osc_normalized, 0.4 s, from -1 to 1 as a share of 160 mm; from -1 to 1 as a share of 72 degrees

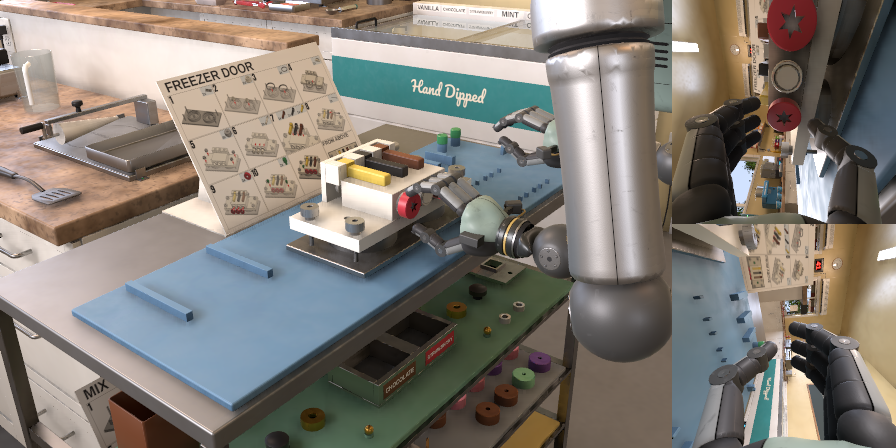R 419 -284 130, 100 0 0, 0 0 100, 15, tips 0 -17 145, 23 15 147, 0 16 147, -23 14 146. L 386 42 96, 100 1 3, 3 1 -100, 55, tips 0 37 145, 23 -35 146, 0 -35 147, -23 -35 146. Base. Camera -231 931 566, 61 -67 -42, -75 -66 -4

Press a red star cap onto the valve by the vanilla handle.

[-0.002, 0.001, 0.001, 0.000, 0.000, 0.000, 0.76, 0.000, 0.000, 0.000, 0.000, 0.000, 0.000, 0.000, 0.000, 0.000, 0.000, 0.000, 0.000, -0.046, -0.011, 0.003, -0.001, 0.013, -0.008, 0.15, 0.000, -0.010, 0.000, 0.000, 0.007, 0.000, 0.000, 0.007, 0.000, 0.000, 0.000, 0.000, 0.000, 0.000, 0.000]
